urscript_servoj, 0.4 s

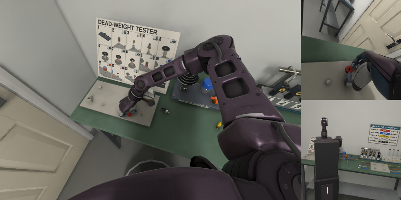R joints 87 22 -124 95 122 -27 -61, 404 29 7, 0 0 -100, -27 96 0, 7, tips 15 24 90, 15 52 91, 5 37 56, -8 33 50, -18 33 45. Torso joints 742. Base. Head -12 58. Camera 118 -16 569, 52 -11 -85, -21 -98 0
servoj([1.5099, 0.3923, -2.1729, 1.6591, 2.1377, -0.4757, -1.0683])
rq_move(232)
set_thumb([0.015, 0.024, 0.090])
set_index([0.015, 0.052, 0.091])
set_middle([0.005, 0.037, 0.056])
set_ring([-0.008, 0.033, 0.050])
set_little([-0.018, 0.033, 0.045])
set_torso([0.742])
set_base([0.000, 0.000, 0.0000])
set_head([-0.2139, 1.0093])

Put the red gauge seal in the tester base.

servoj([1.5183, 0.3933, -2.1730, 1.6663, 2.1366, -0.4774, -1.0609])
rq_move(255)
set_thumb([0.015, 0.027, 0.089])
set_index([0.016, 0.048, 0.090])
set_middle([0.005, 0.037, 0.055])
set_ring([-0.008, 0.035, 0.049])
set_little([-0.018, 0.034, 0.044])
set_base([0.000, 0.000, 0.0001])
